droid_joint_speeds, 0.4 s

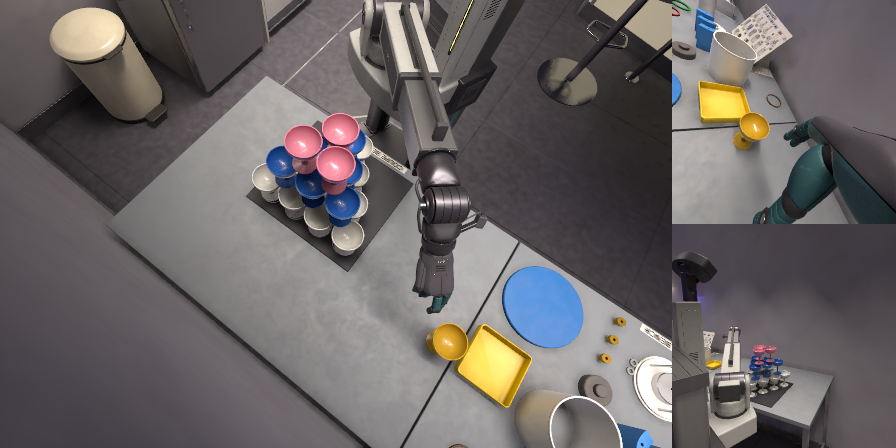R joints -60 102 194 2 -66 -1, 411 680 212, -1 0 -100, 47 88 0, 93, tips 15 -10 122, 24 104 119, 6 105 123, -9 32 78, -18 32 70. Torso joints 630. Base. Camera 701 667 981, -22 -27 -94, -85 52 5

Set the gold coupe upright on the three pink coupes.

[-0.15, -0.21, 0.168, -0.11, 0.21, 0.16, 0.00, 0.000, 0.000, 0.000, 0.000, 0.000, 0.000, 0.000, 0.000, 0.000, 0.000, 0.000, 0.000, 0.000, 0.000, 0.000, 0.000, 0.000, 0.000, 0.000]
